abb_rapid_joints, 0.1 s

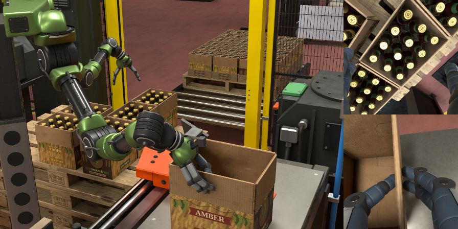R joints 74 48 76 55 -103 72, 403 -856 1177, 44 -45 -78, -72 -69 0, 3, tips 0 -11 145, 12 9 147, -12 9 146. L joints 52 34 77 36 -85 122, 520 675 994, 7 5 -100, 98 -18 6, 126, tips 0 75 145, 12 -74 147, -12 -74 147. Torso joints 670. Camera -36 -1910 1862, 28 88 -38, 95 -31 -2
T_ROB_R: MoveAbsJ [73.6,47.9,76.5,54.7,-103.0,71.7], vmax, fine, tool0;
T_ROB_R: g_MoveTo 2.9;
T_ROB_R: Set_thumb [0.0,-10.8,145.3];
T_ROB_R: Set_index [11.5,9.0,147.0];
T_ROB_R: Set_middle [-11.5,9.5,146.5];
T_ROB_L: MoveAbsJ [52.2,34.3,76.9,36.2,-85.5,121.8], vmax, fine, tool0;
T_ROB_L: g_MoveTo 126.1;
T_ROB_L: Set_thumb [0.0,75.2,145.4];
T_ROB_L: Set_index [11.5,-74.1,146.5];
T_ROB_L: Set_middle [-11.5,-74.1,146.5];
Set_torso [670.5];

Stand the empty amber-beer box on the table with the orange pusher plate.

T_ROB_R: g_MoveTo 0.0;
T_ROB_R: Set_thumb [0.0,16.2,128.4];
T_ROB_R: Set_index [11.5,-16.0,134.0];
T_ROB_R: Set_middle [-11.5,-13.5,134.5];
